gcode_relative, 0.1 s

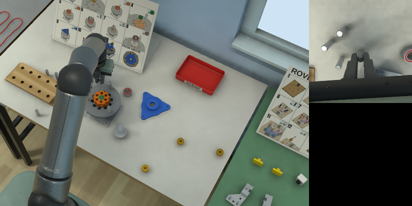R 569 187 862, 0 0 -100, 35 -94 0, 11. Base. Camera -184 -446 2303, 46 24 -86, 51 -86 3

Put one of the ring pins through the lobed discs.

G91 G1 X-0.1 Y0.0 Z2.3 A0.0 B0.0 C0.0 S0.0
